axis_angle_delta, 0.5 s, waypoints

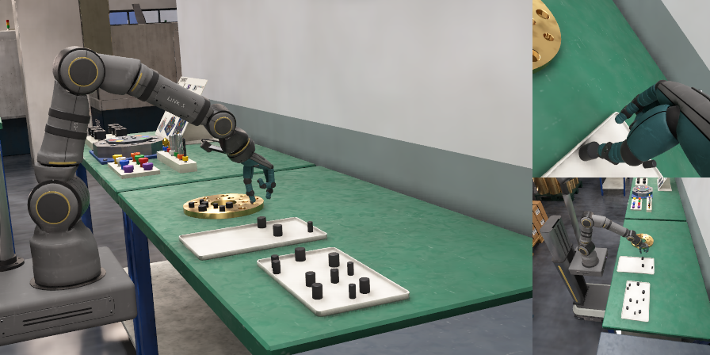R 509 50 76, 1 0 -100, 97 24 1, 19, tips 12 17 105, 13 61 106, 6 36 62. Base. Camera -62 -1412 441, 37 91 -20, 92 -38 -5

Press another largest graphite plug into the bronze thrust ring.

position: -0.4 -1.1 -1.8; rotation: 0.25 0.59 -0.77 0.8; gripper: 1.9; thumb: 0.0 0.0 0.0; index: 0.0 0.1 0.0; middle: 0.0 0.0 0.0
base: 0.0 0.0 0.0
